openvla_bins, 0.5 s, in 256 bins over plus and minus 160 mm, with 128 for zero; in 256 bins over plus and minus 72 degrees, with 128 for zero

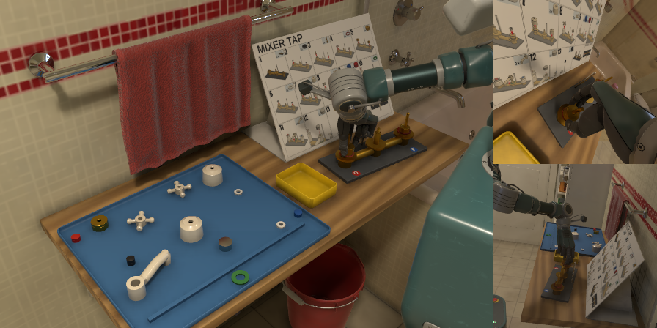R 245 -43 1167, -1 82 57, 53 -48 70, 28, tips 14 25 125, 24 67 126, 6 67 125, -10 43 56, -22 42 51. Base. Camera 698, 1 -82 -57

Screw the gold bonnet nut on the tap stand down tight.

128 128 128 128 158 149 34 128 128 128 128 128 128 128 128 128 128 128 128 128 128 128 128 128 128
